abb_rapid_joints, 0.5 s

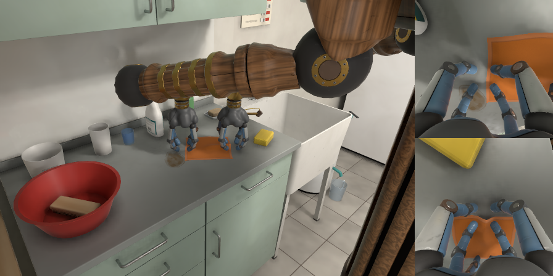R joints 34 73 -106 104 69 -79 -22, 605 -69 18, 0 0 -100, -12 99 0, 50, tips 0 -33 179, 34 0 179, 0 36 178, -35 -1 178. L joints 28 77 -104 82 78 -75 154, 734 99 18, 0 0 -100, 12 -99 0, 51, tips 0 34 179, 35 0 179, 0 -36 178, -36 -1 178. Torso joints 459. Camera -154 727 664, 66 -57 -49, -65 -76 1
T_ROB_R: MoveAbsJ [34.0,73.2,-106.4,104.2,69.0,-79.0,-22.3], vmax, fine, tool0;
T_ROB_R: g_MoveTo 49.7;
T_ROB_R: Set_thumb [0.0,-33.1,179.0];
T_ROB_R: Set_index [34.2,0.1,178.8];
T_ROB_R: Set_middle [0.5,36.2,178.4];
T_ROB_R: Set_ring [-34.7,-0.6,178.5];
T_ROB_L: MoveAbsJ [28.0,76.6,-104.2,81.9,78.1,-74.5,153.9], vmax, fine, tool0;
T_ROB_L: g_MoveTo 50.7;
T_ROB_L: Set_thumb [0.0,34.3,178.7];
T_ROB_L: Set_index [34.7,0.1,178.7];
T_ROB_L: Set_middle [-0.3,-36.0,178.5];
T_ROB_L: Set_ring [-35.9,-0.8,178.0];
Set_torso [459.1];

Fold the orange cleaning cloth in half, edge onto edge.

T_ROB_R: MoveAbsJ [33.4,73.0,-106.2,103.2,69.2,-78.8,-22.7], vmax, fine, tool0;
T_ROB_R: g_MoveTo 33.8;
T_ROB_R: Set_thumb [0.0,-23.6,179.0];
T_ROB_R: Set_index [24.9,0.0,178.8];
T_ROB_R: Set_middle [-0.3,28.7,179.4];
T_ROB_R: Set_ring [-27.2,0.0,179.3];
T_ROB_L: MoveAbsJ [27.8,76.4,-104.2,82.3,77.8,-74.6,154.6], vmax, fine, tool0;
T_ROB_L: g_MoveTo 35.5;
T_ROB_L: Set_thumb [0.0,25.4,178.7];
T_ROB_L: Set_index [25.3,0.1,178.8];
T_ROB_L: Set_middle [-0.3,-28.5,178.6];
T_ROB_L: Set_ring [-29.0,0.2,178.2];
